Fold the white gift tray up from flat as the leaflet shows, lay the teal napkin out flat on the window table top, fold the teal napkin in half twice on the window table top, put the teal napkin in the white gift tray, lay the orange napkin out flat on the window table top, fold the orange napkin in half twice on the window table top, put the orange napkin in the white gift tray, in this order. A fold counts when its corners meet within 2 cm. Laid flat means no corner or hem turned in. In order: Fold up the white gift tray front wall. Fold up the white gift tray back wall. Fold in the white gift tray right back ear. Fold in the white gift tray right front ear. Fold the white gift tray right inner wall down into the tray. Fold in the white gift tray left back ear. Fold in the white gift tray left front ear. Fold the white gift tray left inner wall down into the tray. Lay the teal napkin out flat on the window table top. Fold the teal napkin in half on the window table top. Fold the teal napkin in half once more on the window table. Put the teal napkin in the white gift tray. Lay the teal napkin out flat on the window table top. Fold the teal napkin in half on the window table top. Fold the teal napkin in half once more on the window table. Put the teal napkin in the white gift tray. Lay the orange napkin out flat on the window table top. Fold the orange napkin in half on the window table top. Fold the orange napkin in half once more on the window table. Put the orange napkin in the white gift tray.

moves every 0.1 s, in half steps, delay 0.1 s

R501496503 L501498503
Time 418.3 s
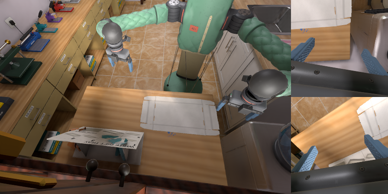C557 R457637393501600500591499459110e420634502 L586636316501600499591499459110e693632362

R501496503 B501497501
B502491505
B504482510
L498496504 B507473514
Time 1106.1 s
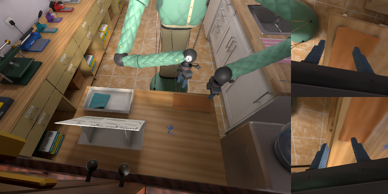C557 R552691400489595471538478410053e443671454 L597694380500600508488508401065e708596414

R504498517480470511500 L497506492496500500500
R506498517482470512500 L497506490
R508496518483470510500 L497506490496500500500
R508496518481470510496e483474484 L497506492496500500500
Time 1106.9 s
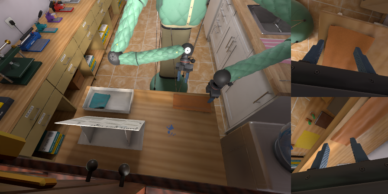C557 R556691406493581442576467444049e435661448 L596698375500600502488502401070e707598413

R516500509486478524500e519476463 L496508494497500501500
R516502509486478524503 L496508494
R515502510484478524500 L496508494498500499500
R513502510484478524500 L495508496498500499500
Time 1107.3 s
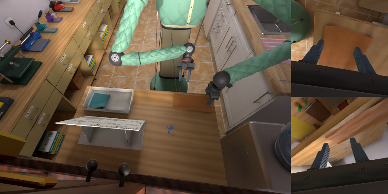C557 R559692408490572432590477463049e440657441 L595701373499600500488500401070e706599413

R513502510485478526495e522476461 L495508496
R516502509485476526494 L497508497
R516502509485476526500 L500508496
R516502509486478524496 L500508496e489502491
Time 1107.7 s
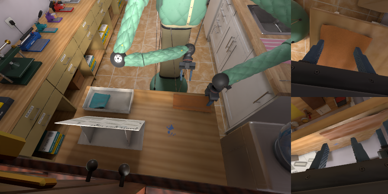C557 R563693409490562422598492481049e445653433 L595703372499600500488500401070e705601412

R517500511484478524500 L499508497
R517500511484478524500e530472463 L498508499
R517500511486478524500 L498508499
R514502508487482523500 L499508497
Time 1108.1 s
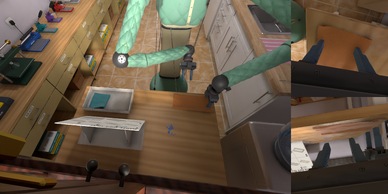C557 R566694411493550414600509498045e451648426 L595706371499600500488500401070e704601411

R512500507489486517500 L497506497
R509500506493488512500 L497502497
R503498503 L498498499
R499498502499498502500
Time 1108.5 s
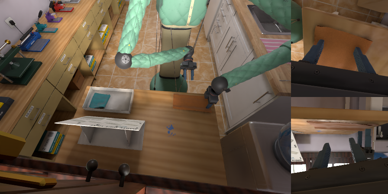C557 R569695412497543410597522508045e455644421 L595707370499600500488500401070e703602411

hold
R498498504
L499500502
L497510501
L495518502
